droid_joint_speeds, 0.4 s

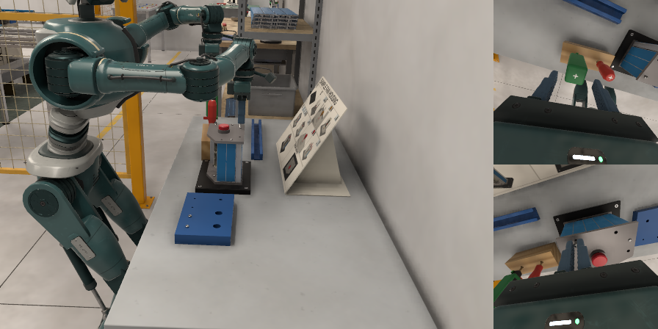R joints 89 6 -84 82 -92 96 75, 454 42 982, 0 0 -100, 1 -100 0, 8. L joints 125 69 -108 126 -72 95 61, 344 277 1052, 0 0 -100, 9 -100 0, 66. Torso joints 384. Base. Camera 474 -1288 1390, 0 92 -39, 100 1 4

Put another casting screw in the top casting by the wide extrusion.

[-0.03, 0.01, -0.03, 0.01, -0.03, -0.03, 0.00, 1.00, 0.00, 0.00, 0.00, 0.00, 0.00, 0.00, 0.00, 0.40, 0.000, 0.000, 0.000, 0.000]
